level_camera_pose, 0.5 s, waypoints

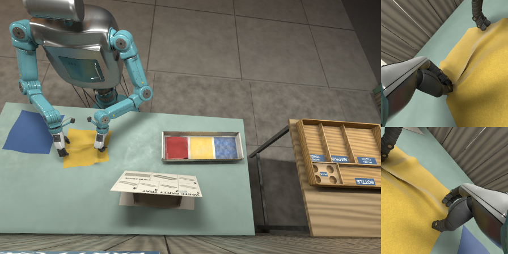R -575 1256 408, 0 100 -1, 10 -1 -99, 56, tips 15 11 125, 21 82 125, 4 82 125. L -378 1260 421, -1 100 -2, 11 2 99, 0, tips 15 -34 125, 22 -49 125, 5 -48 126. Base. Camera 2076, 11 90 42, 99 -13 0
R356814352500600499510499401056t500500500i500500500m500500500 L405815355499600498511502599000t500500500i500500500m500500500 B500500500

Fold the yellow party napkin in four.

R356817352500600499510499401055i500499501 L406817356500600498511502599000t501489497i499506498m500503498
